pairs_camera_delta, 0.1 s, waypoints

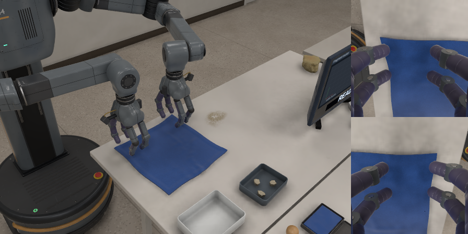R -157 87 1190, -1 79 61, -68 -45 57, 59, tips 22 -39 176, 22 39 175, -22 39 175, -22 -39 175. L -4 -2 1308, 0 79 61, 68 45 -58, 59, tips 22 39 176, 22 -39 176, -22 -39 176, -22 39 176. Camera 1579, 0 -79 -61

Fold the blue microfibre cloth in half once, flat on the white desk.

R: position x=+2 y=+16 z=+17 rotation rx=+0.0 ry=+0.1 rz=-0.8 grip=+1 thumb thumb_x=+0 thumb_y=+0 thumb_z=+0 index index_x=+0 index_y=+0 index_z=+0 middle middle_x=+0 middle_y=+0 middle_z=+0 ring ring_x=+0 ring_y=+0 ring_z=+0 | L: position x=+1 y=+17 z=+16 rotation rx=+0.0 ry=-0.2 rz=-0.2 grip=+1 thumb thumb_x=+0 thumb_y=+0 thumb_z=+0 index index_x=+0 index_y=+0 index_z=+0 middle middle_x=+0 middle_y=+0 middle_z=+0 ring ring_x=+0 ring_y=+0 ring_z=+0
